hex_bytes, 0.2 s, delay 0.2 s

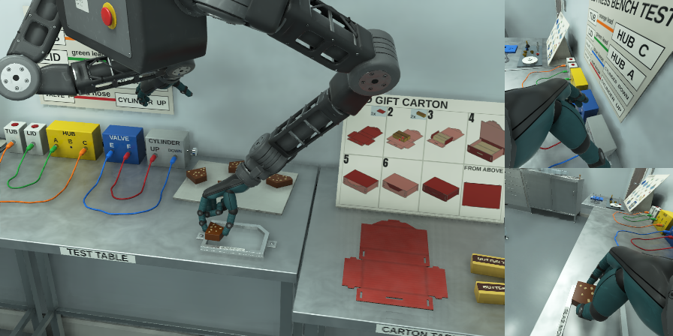R -92 874 1223, -13 91 -38, -95 -1 30, 23, tips 15 20 124, 14 71 125, 6 45 63, -10 43 56. L -227 667 1543, 25 78 57, 96 -13 -24, 96, tips 15 12 123, 21 -106 124, 4 -106 125, -13 -107 122. Base. Camera 920, 0 50 87, 100 0 0

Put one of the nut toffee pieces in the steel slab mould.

7E77F68238178017CFEC9800800800800800800800800800800800800800800800800800800000800800800800800800800800800800800800800800800
